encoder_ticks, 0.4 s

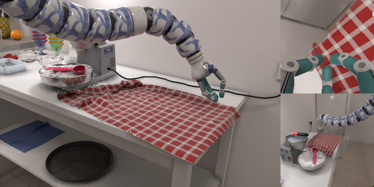R joints 49 12 -19 14 -56 -25 -132, 764 -641 60, 15 -56 -82, -21 79 -58, 13, tips 0 -15 147, 13 7 147, -13 7 147. Torso joints 754. Camera -137 -893 406, 78 51 -36, 56 -83 3
2605,2186,1833,2208,1415,1769,547,13,0,-15,147,13,7,147,-13,7,147,754

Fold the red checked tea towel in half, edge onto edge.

2609,2204,1854,2183,1433,1790,590,13,0,-15,146,12,7,146,-12,7,146,754
